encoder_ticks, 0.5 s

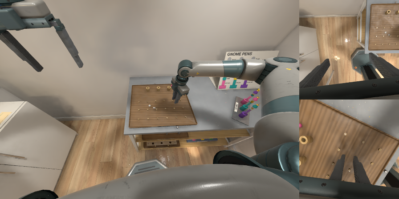R joints 83 52 -97 117 -100 81 -33, 526 -272 894, 0 0 -100, -99 -14 0, 26. L joints 114 47 -80 110 -64 109 -111, 504 250 1249, 0 0 -100, 0 -100 0, 128. Torso joints 738. Base. Camera 130 -14 1457, 61 -11 -79, -18 -98 0
2996,2641,939,3374,915,2967,1677,26,3344,2583,1135,3297,1315,3289,779,128,738,0,0,2048

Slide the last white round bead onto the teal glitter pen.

2971,2441,936,3305,891,2966,1813,26,3343,2584,1135,3298,1315,3289,780,128,739,0,0,2048
